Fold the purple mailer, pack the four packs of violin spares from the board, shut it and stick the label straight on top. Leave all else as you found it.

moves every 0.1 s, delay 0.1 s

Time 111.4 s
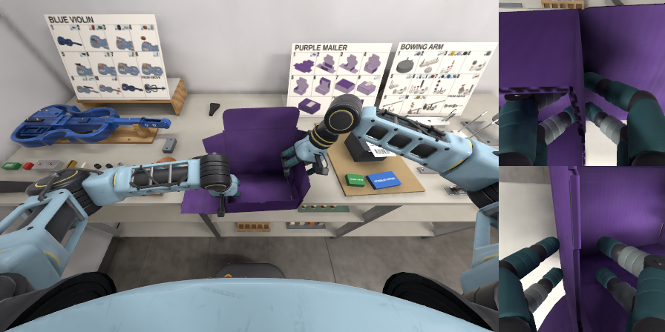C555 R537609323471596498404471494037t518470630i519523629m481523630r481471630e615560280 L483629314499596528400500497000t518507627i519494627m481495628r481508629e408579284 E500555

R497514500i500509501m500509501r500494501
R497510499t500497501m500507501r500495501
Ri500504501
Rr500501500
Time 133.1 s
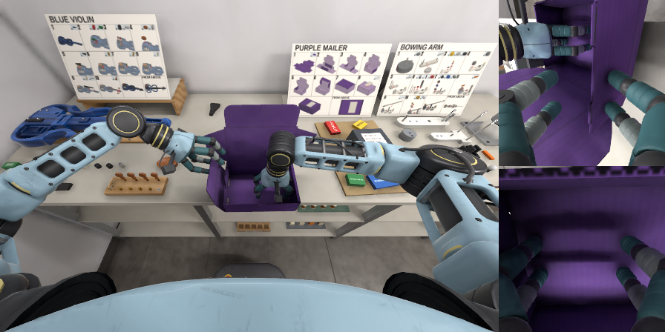C555 R521629315500600500400500498074t518454631i519545631m481546631r481455631e595568295 L479596321574567502433574498048t519533631i519469631m481470631r481534631e387570265 E500555

L526509500m500510498r500490499
Rr500499501 L513512500501500498500t500494499i500508499m500508498r500491499
Ri500506500m500500501 L504513500t500494499i500507499m500507498r500490498
L499514500500500497500t500494499i500508498m500508498r500489498
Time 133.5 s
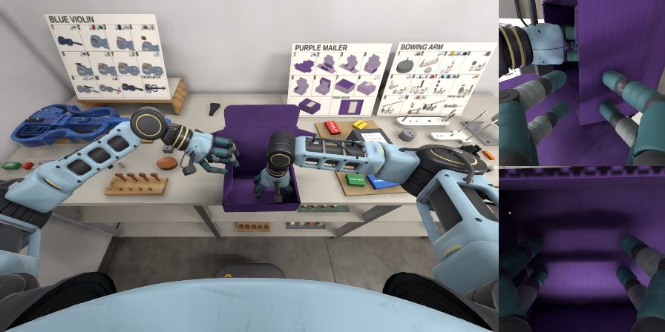C555 R521629315500600500400500498074t518455631i519545631m481546631r481455631e595568295 L489597321575566502434575499033t519527630i519478629m481479629r481526630e392574270 E500555

Rt500499500 L497514500t500493499i500508498m500508498r500490498
L495513500500500501500t500497500i500504500m500505500r500496500
L494512500500500504500t500498501i500503501m500505500r500498501
L493513500500500506500t500499500i500505499m500508498r500498500
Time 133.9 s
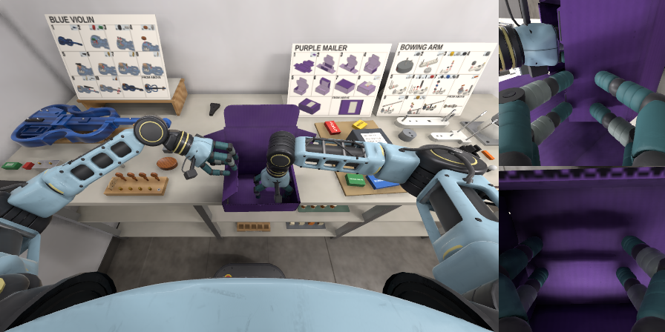C555 R521630315500600501400500497076t518455631i519546631m481546631r481455631e595568295 L488601321576565503435576499020t519519629i519483629m481481630r481516628e391575268 E500555

L495513500500500512500t500500501i500508498m500511497r500497500
Rt500499501r500499500 L497511500500500522500t500496500i500511497m500514496r500493499
Ri500504500 L499507500500500525500t500494499i500509497m500510497r500492498
R501500500500500500500 L501500500500500499500t500493498i500509497m500509497r500492497
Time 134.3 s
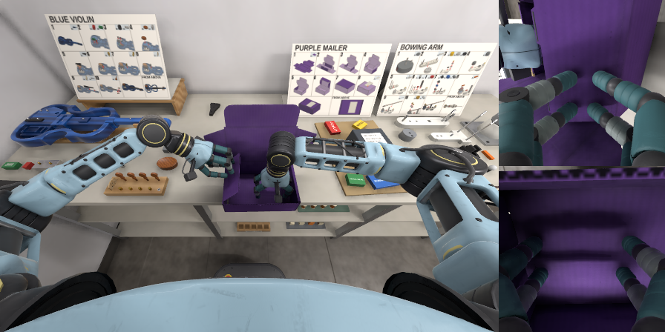C555 R522629315500600501400500497077t518454631i519547631m481545631r481454631e595568295 L486605321568573502427568499012t519517629i519489628m481490628r481513628e392575270 E500555

Rm500501500 Lt500493498i500508497m500508498r500492497
Ri500497500 Lt500494499i500507498m500508498r500491497
Ri500496500 Lt500494498i500507497m500509497r500490496
Lt500493498i500509497m500510496r500487495
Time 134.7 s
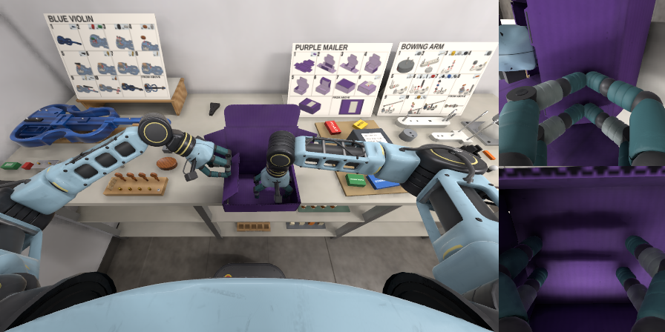C555 R521629315500600501400500498080t519454632i519550631m481546632r481454631e595567294 L486605321567574502426567499000t519510628i519497626m481496626r481508627e392574269 E500555

Rt500498500i500499500 Lt500492498i500510496m500511495r500486494
R502503499t500505500i500491501m500491500r500510500 L502500499500500504500t500495499i500506498m500507497r500489496
R502505499t500511499i500482500m500482499r500519499 L501501500499500509500t500504503i500490505m500491505r500504503
R503508499t500515499i500477499m500476498r500523498 L501502500499500513500t500503502i500494503m500495503r500502502
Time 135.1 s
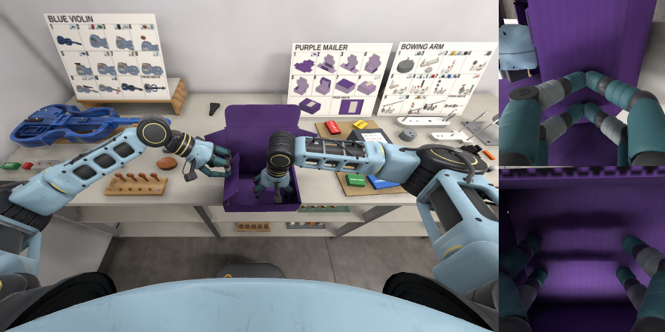C555 R521629314500600501400500498077t519453632i519546631m481545631r481455631e595567294 L486605321568573502427568499000t519509629i519497627m481497627r481508628e392574269 E500555

R503511499499500501500t500513499i500479498m500484498r500515498 L502503501499499515500t500499500i500499501m500499501r500497499
R504512500t500505500i500489499m500497500r500502500 L499505501499499513500t500500499i500499500m500499500r500498499
Rt500501500i500496500m500508501r500492501 L495507501500499510500t500501500i500497501m500496501r500501500
Rt500498501i500503501m500512502r500487502 L490509501500500505500t500515501i500482502m500482502r500516501
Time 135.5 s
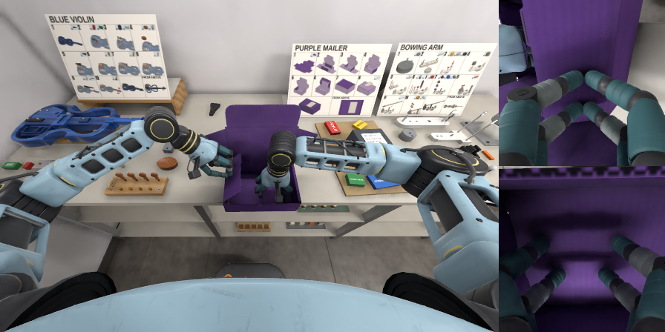C555 R522630315499600500400499497057t519462630i519535631m481526630r481475630e596568295 L485606321557582502418557498000t519510630i519494629m481494629r481509629e395574274 E500555

Rt500496501i500505501m500514502r500486502 L488510500500500501500t500518502i500479503m500479503r500519502
Rt500495501i500506501m500514502r500485502 L491511500499501492500t500514501i500480501m500480501r500516501
Ri500508501m500514501r500486501 L498511500499500482500i500484501m500484501r500507501
Rt500495501m500514501r500486501 L505510501500500484500t500505500i500483500m500482500r500507500
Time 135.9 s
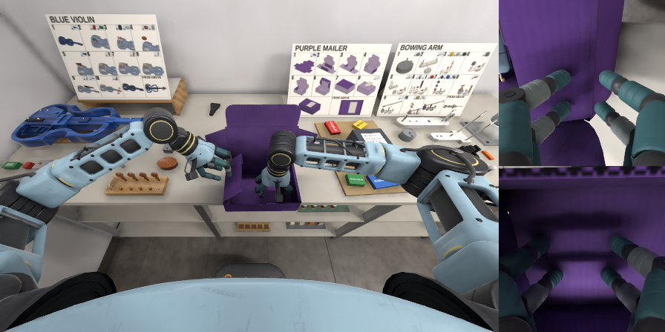C555 R522630315500600500400500497057t519462631i519534631m481529631r481471630e596568295 L482609321556583502417556498032t519526631i519478631m481479631r481524631e393573273 E500555

Ri500509501 L510508501500500496500i500485500m500484500
Rt500494501m500511501 L513508501500500514500m500487500
Rt500494500m500509500r500492500 L515509500500500528500i500494499
Ri500509500 L511507501500500529500i500504500m500496500
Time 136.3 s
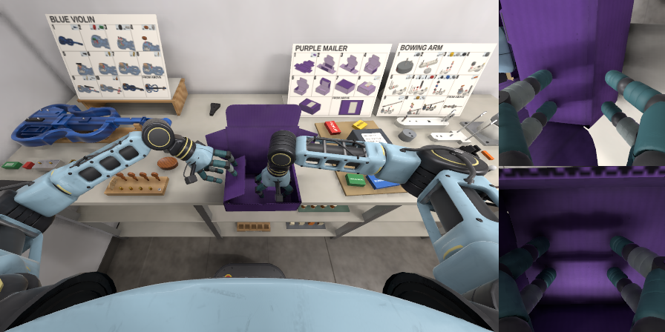C555 R522629316500600500400500497057t519461631i519535631m481535631r481464631e596568295 L483611322564576501424564498051t519530631i519463631m481465631r481530631e393576271 E500555

Rr500494500 Li500508500m500499500
Rm500505500 Lm500502501
Li500508501m500506501
Rr500493501 Li500508500m500508501
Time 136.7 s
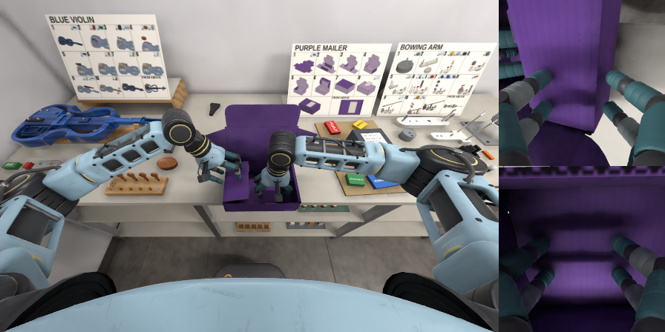C555 R522630315500600500400500497059t519462630i519537631m481541631r481462630e595568295 L485613321542591501409542497051t519531631i519463631m481460631r481531631e400575279 E500555

Li500508500m500507500
Li500507500
Li500506500
hold
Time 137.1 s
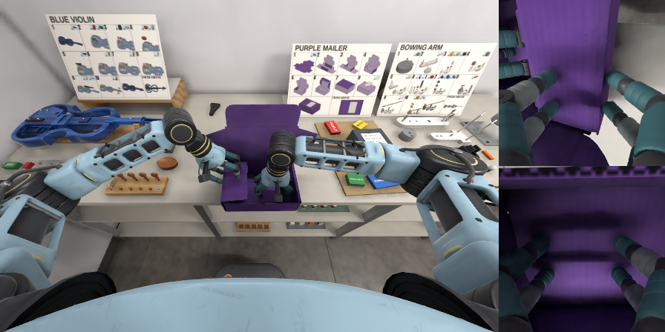C555 R522630315500600500400500497061t519461630i519538630m481540631r481462631e595568295 L485613322541591501409541497046t519531631i519469631m481467631r481531631e400575280 E500555

hold
L502501501500500502500
L504506501500500509500i500503499
L506511501500500516500
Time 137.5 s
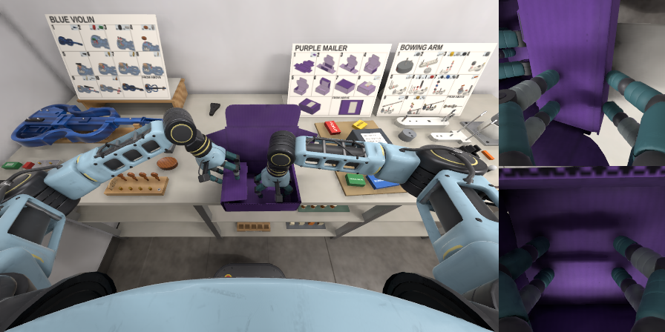C555 R522630315500600500400500497061t519461630i519538630m481540631r481462631e595568295 L485613322541591501409541497045t519531631i519470631m481468631r481531631e400575280 E500555

L508515501500500521500
L507516501500500522500t500499500m500501500r500499500
L505517501500500521500i500501500m500502500
L503518501501500518500t500495500i500500501m500500501r500495500
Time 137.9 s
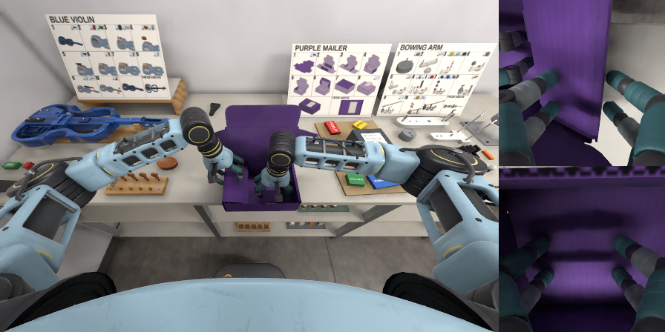C555 R522630315500600500400500497061t519461630i519538630m481540631r481462631e595568295 L486617322523597500403523497044t519531631i519471631m481469631r481531631e407574286 E500555

L499518501501500516500i500499501m500499500
L496517500501500513500t500495499i500507499m500508499r500493499
L493512500500500510500i500509498m500510498r500493498
L492507500t500495499i500512498m500512498r500492498e500496502
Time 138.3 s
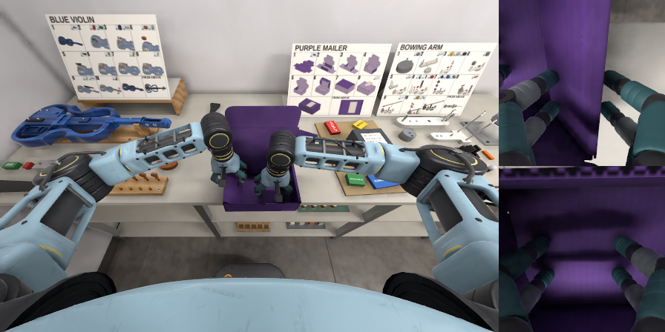C555 R522630315500600500400500497061t519461630i519538630m481541631r481462631e595568295 L486623322505600500400505497040t519526631i519471631m481469631r481527631e414574291 E500555

Lt500495499r500493499
Li500508499m500507499
Lt500495499i500509498m500508498r500495499
Lt500495499i500510498m500509498r500494499
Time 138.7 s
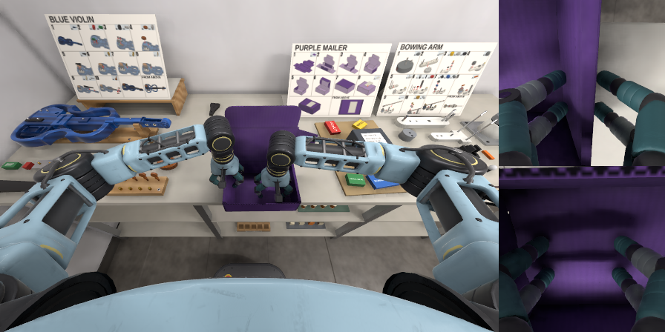C555 R522629315500600500400500497061t519461630i519539630m481541631r481462631e595568295 L484624322500600500400500497027t519521630i519478630m481478630r481519629e414573291 E500555

Lt500495499i500512497m500510497r500493498
Lt500495499i500513497m500511497r500493498
Lt500496499i500514496m500512497r500493498
Lt500496499i500515495m500513496r500491497
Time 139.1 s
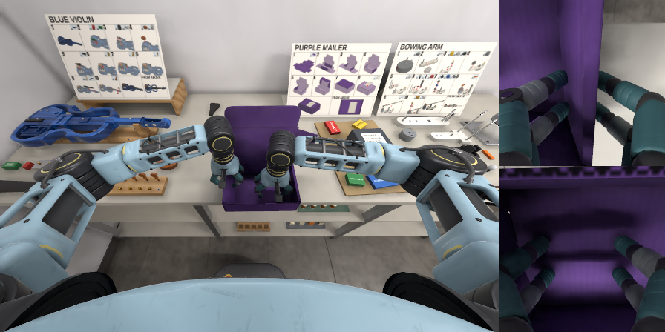C555 R522629315500600500400500497062t519461630i519539630m481541631r481462631e595568295 L484624322500600500400500497020t519516629i519480630m481480630r481515629e414573291 E500555

Li500516494m500514495r500490496
L498500500500500499500t500495498i500517494m500515495r500489496
L497500500500500492500t500494498i500518493m500516494r500488495
L496500501500500486500i500519493m500517494r500487495
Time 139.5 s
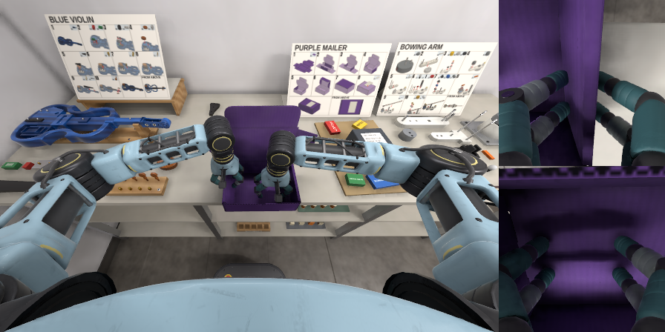C555 R522629315500600500400500497062t519461630i519539630m481541631r481462631e595568295 L484624322500600500400500497019t519515629i519481630m481481630r481515629e414573291 E500555

L496500501500500486500t500493497i500520492m500518493r500486494
Lt500493497i500521491m500520492r500485494
Li500521491m500519492r500485494
Lt500494498m500518492r500486494
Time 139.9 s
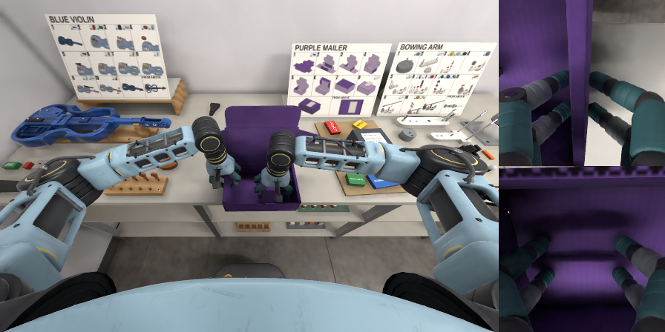C555 R522629315500600500400500497062t519461631i519539630m481541631r481462631e595568295 L483625322513599500401513497012t519512628i519484630m481484629r481512628e409574287 E500555

Lt500490497i500517493m500516493r500482492
Lt500489497i500517492m500516493r500481491
L502499500500501503500t500489496i500518491m500517492r500480490
L503499500500501508500t500492497i500516493m500514493r500485493
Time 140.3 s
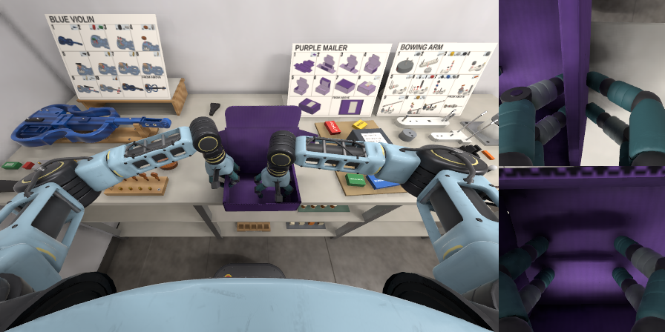C555 R522629315500600500400500497062t519460631i519539630m481541631r481462631e595568295 L483624322514599500401514497004t519510628i519490629m481490628r481510628e408574287 E500555

L504499501500501513500t500496499i500508497m500507497r500492497
L504499501500501516500t500501500i500501500m500500499r500500499
L504499501500501514500t500502500i500498500m500498500r500502500
Lt500504500i500496500m500496500r500503500
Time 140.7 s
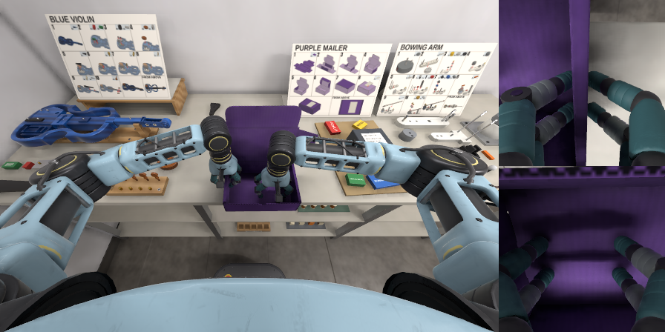C555 R522629315500600500400500497062t519460631i519539630m481541631r481462631e595568295 L483624322500600500400500498006t519511629i519489629m481489628r481512629e413574290 E500555

Lt500508500i500490500m500491501r500507500
Lt500511501i500489501m500490502r500510501
Lt500501502i500502501m500501501r500499501
Lt500488498i500520494m500518495r500482495
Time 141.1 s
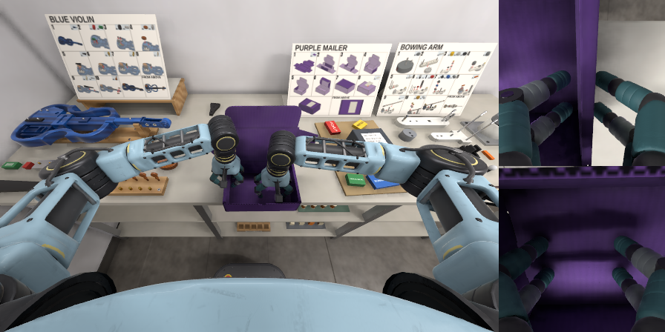C555 R522629315500600500400500497062t519460631i519539630m481541631r481462631e595568295 L484624322495600500400495498024t519521629i519480629m481481629r481519629e416573293 E500555

Lt500499501i500501501m500501501r500499501
Lt500498501i500501502m500501502r500499502
Lt500499500i500503499m500502500r500495499
Lt500487495i500519492m500518492r500481492
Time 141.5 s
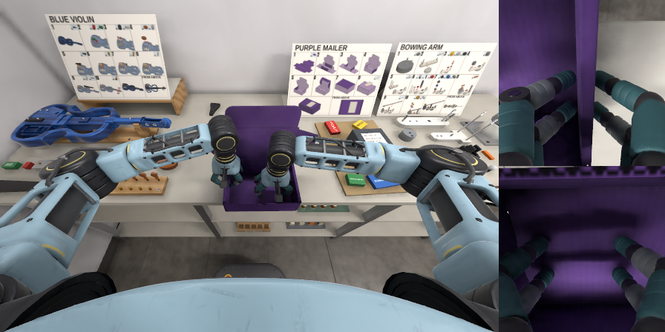C555 R522629315500600500400500497062t519460631i519539630m481541631r481462631e595568295 L484624322495600500400495498014t519516630i519486630m481487630r481515630e417573293 E500555

Lt500480490i500529483m500529483r500471483
Lt500486493i500522488m500521488r500476487
Lt500485493i500523486m500522487r500474485
Lt500483491i500527483m500525484r500471482
Lm500526483
Lr500470481
Li500527482
hold
L501500500500500500500
L501500500500500496500
L500500500500500491500
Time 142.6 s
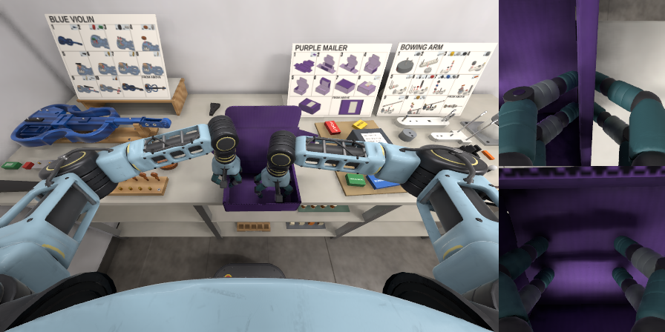C555 R522629315500600500400500497062t519460631i519539630m481541631r481462631e595568295 L484624322495600500400495498003t519511628i519491629m481492628r481511629e416573292 E500555

L499500500500500487500
L499500500500500485500
L499500500500500485500
L499500500500500485500
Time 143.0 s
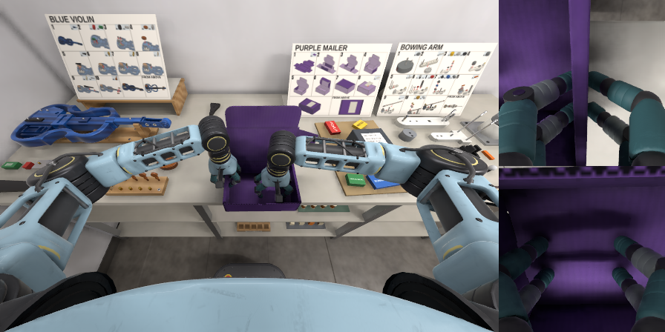C555 R522629315500600500400500497062t519460631i519539630m481541631r481462631e595568295 L483624322505600500400505498003t519510628i519491629m481492629r481511629e411574289 E500555

hold
L501500500500500494500t500484493i500529481m500528482r500472482
hold
hold
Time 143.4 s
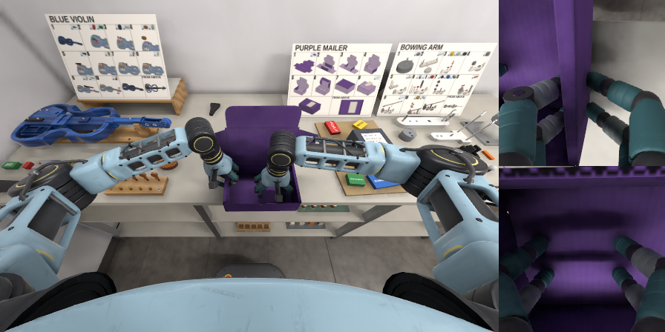C555 R522629315500600500400500497062t519460631i519539630m481541631r481462631e596568295 L483624322520598501402520498003t519510628i519491629m481491629r481510628e406575285 E500555

hold
R503504500i500506501 Lt500488495i500523486m500523487r500478488
R502498501 Lt500496498i500508496m500508496r500492497
R497495508t500491501i500510501m500508501r500489501 Lt500501500i500499500m500499500r500501500
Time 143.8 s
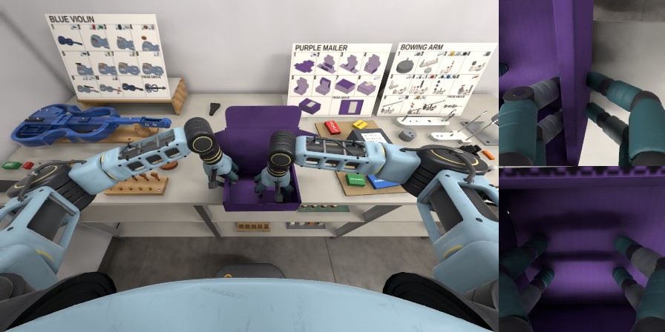C555 R522629315500600500400500497065t519458631i519539631m481542631r481462631e596568295 L483624322520598501402520498004t519510628i519490629m481490630r481510628e406575284 E500555

R490494515t500497500i500506500m500504500r500493500 L501497499500500498500t500503500i500497500m500497500r500503500
R485494521t500492500i500510500m500509500r500490500 L495484496500500492500t500505500i500496500m500496500r500505500
R483497521 L489469494500500485500t500513502i500487500m500487500r500513501
R488502515 L483458493500500480500t500513503i500486501m500486501r500513502
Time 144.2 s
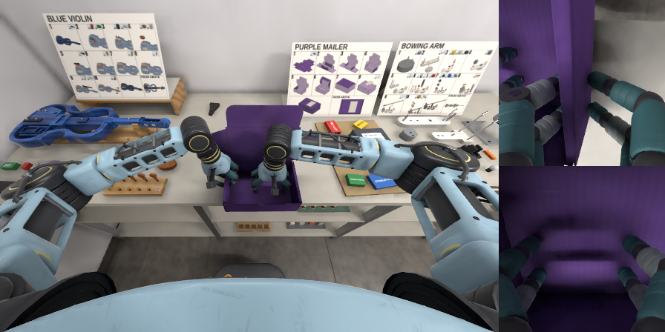C555 R518628319499600499400499498082t519450631i519549631m481549631r481451631e592567295 L482622321525597501403525498012t519514628i519486630m481486630r481514629e404575283 E500555

R493507508 L481456493498499478500t500506502i500493501m500492501r500507502
R498511502 L479464495490489480500t500501501m500498500
R500512500 L479474498480478483500t500496501i500504501m500504501r500497501
R501510499 L477483500471469486500t500498500i500504499m500504499r500497499
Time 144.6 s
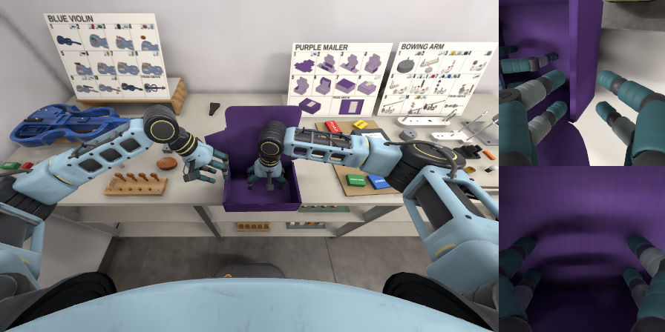C555 R516629323500600500400500498090t519447631i519553631m481553631r481447631e589568297 L477608319546589499412546490030t519523631i519477631m481476631r481523631e394571274 E500555

L475489503465464488500t500491498i500514496m500514496r500486496
L474492504463463489500t500496500i500505500m500505500r500495500e486493482
L474493505462462489500t500496501i500503501
R502510499 L476494507462462489500t500498501i500501502m500500502r500500502
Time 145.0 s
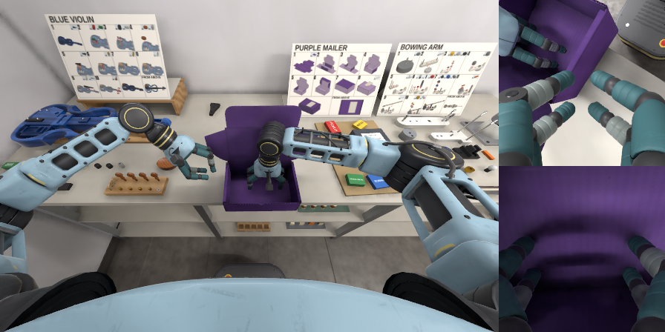C555 R516630323500600500400500497090t519446631i519553631m481553631r481446631e588568298 L470605319559580490429546447015t519516630i519485629m481485629r481515629e388569268 E500555

L478495512463462488500t500498500i500502500m500502500r500498500
Rt500501501 L481495530465464489500t500490496i500515494m500515494r500485494
Ri500501500 L483496548467467490500t500495500i500505500m500504500r500496500
Rm500501500r500501501 L487497565469469491500m500502501r500498501
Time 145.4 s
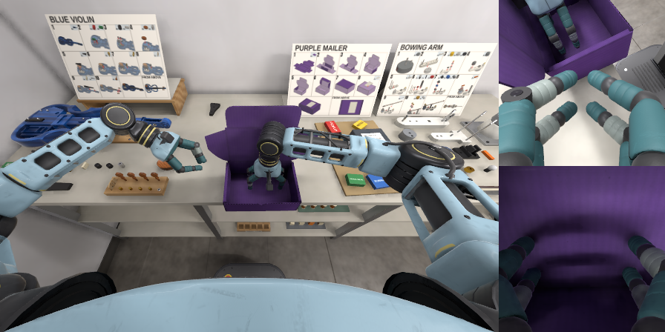C555 R516630324500600500400500498090t519446631i519553631m481553631r481446631e588568298 L462602325576564489470519406004t519511629i519491629m481491629r481509629e386568263 E500555

L491498569471471492500t500499502i500499503m500499503r500501503
L496499551480478494500t500497501i500502502m500501502r500499502
Rt500502500r500502500 L500499528t500495500i500504501m500503501r500497501
L501500510i500504500m500505500r500496500
